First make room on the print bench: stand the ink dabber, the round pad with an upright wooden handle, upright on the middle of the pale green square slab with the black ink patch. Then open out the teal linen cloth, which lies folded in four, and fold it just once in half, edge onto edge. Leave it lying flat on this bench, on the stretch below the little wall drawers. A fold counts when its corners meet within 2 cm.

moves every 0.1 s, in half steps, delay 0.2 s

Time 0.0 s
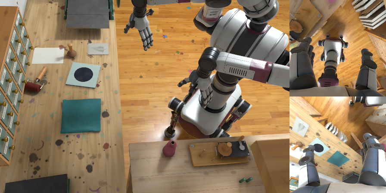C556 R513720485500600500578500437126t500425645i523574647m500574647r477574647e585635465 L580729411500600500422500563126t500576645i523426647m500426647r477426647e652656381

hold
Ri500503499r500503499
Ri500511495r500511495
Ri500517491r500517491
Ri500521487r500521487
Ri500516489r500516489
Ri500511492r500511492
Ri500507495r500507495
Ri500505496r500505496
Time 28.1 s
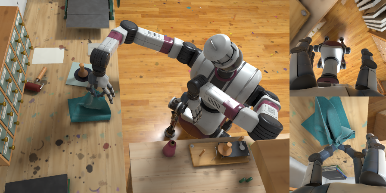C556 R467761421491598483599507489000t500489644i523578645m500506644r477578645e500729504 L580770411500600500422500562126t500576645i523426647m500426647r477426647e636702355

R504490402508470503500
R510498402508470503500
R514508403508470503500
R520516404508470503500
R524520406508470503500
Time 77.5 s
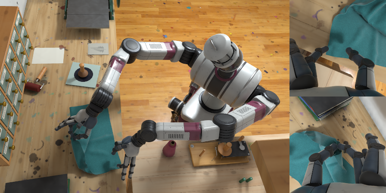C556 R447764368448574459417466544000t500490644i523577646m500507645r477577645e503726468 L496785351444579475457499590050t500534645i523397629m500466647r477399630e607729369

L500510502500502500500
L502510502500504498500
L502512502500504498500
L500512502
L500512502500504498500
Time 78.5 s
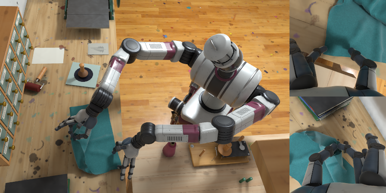C556 R447764368448574459417466544000t500490644i523577646m500507645r477577645e503726468 L496790353445581478463500593056t500538645i523398630m500464647r477398629e607732368

L500502500
hold
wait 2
L500504500
L500506500
hold
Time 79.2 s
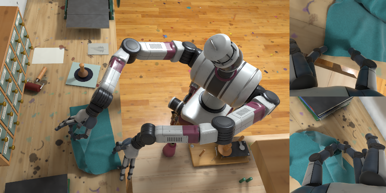C556 R447764368448574459417466544000t500490644i523577646m500507645r477577645e503726468 L496791353445581479464500593056t500538645i523398630m500464647r477398629e607733368

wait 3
L500504500
L500506500
hold
L500506500500500498500m500501499
hold
Lt500500499
hold
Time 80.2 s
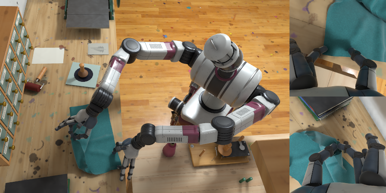C556 R447764368448574459417466544000t500490644i523577646m500507645r477577645e503726468 L496792353445581479464500593056t500538645i523398630m500464646r477398629e607733368

Lt500496500m500504501
Lt500488501m500511501
Lt500492499i500501501m500512498r500502502
Lt500483496i500504503m500526493r500504504
Lt500474492i500507506m500535486r500506505
Lt500475492i500506505r500506505
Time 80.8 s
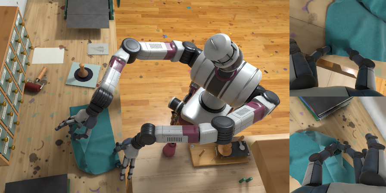C556 R447764368448574459417466544000t500490644i523577646m500507645r477577645e503726467 L496792353445581479464500593040t500532645i523398630m500475645r477398630e607733368

L500502498t500503503i500502501m500486506r500502501
Lt500512505i500494495m500476510r500494495
Lt500514505i500493494m500475509
Lt500513504m500490503r500495496
Lt500510503m500497501
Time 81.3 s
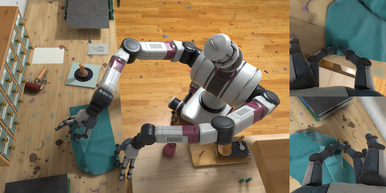C556 R447763368448574459417466544000t500490644i523577646m500507645r477577645e503726468 L496792353445581479464500593023t500520643i523401632m500480646r477400631e607733368

L500502500t500508502i500499499
Lm500501500
L498502502m500501499
Lt500504501
hold
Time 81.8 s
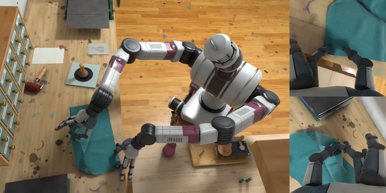C556 R447764368448574459417466544000t500490644i523577646m500507645r477577645e503726467 L497792353445581479464500593036t500529646i523399630m500475647r477397629e607733368

Lt500501500
L500498500t500500499
L500490500t500499499
L500488500t500498499
Lt500496499
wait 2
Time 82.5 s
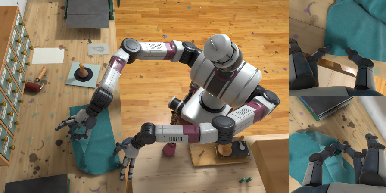C556 R447764368448574459417466544000t500490644i523577646m500507645r477577645e503726468 L497790353445581479464500593036t500529645i523399630m500476646r477397629e607732368

hold
L498500502t500502500m500498500
L497498506t500510500m500489500
L497498508502500500500t500518500m500482500
L497498508
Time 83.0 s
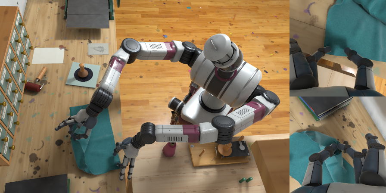C556 R447764368448574459417466544000t500490644i523577646m500507645r477577645e503726468 L496790353445581479464500593035t500527645i523399630m500475646r477397629e607732368

L497500508
L497502510502500502500m500496500
L497502508
L499504506
L499506506
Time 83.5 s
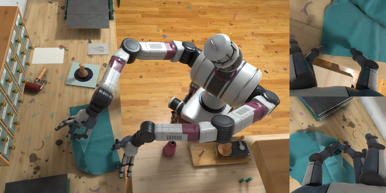C556 R447764368448574459417466544000t500490644i523577646m500507645r477577645e503726468 L495790355444581480464498593068t500544645i523399630m500458646r477397629e607732369

L497506504
R500500500 L498506502
L500506502
L502508500
L500508500
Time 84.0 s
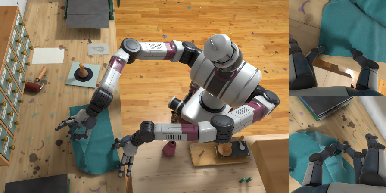C556 R447764368448574459417466544000t500490644i523577646m500507645r477577645e503726468 L495791356444581480464498593069t500544645i523399630m500458647r477397629e606733369

L500506500
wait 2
L500504500
L500506500
hold
L500506500
Lm500499501
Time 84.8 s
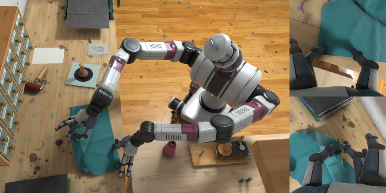C556 R447764368448574459417466544000t500490644i523577646m500507645r477577645e503726468 L495792356444580480464499593069t500544645i523399630m500458646r477397629e606733369

hold
hold
L500508500
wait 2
Lt500492500m500508500
Lt500488500m500512500
Lt500496500m500504500
L499508504504500499500t500495499i500500499m500512499r500501501
L497506504t500487497i500502502m500526495r500504503
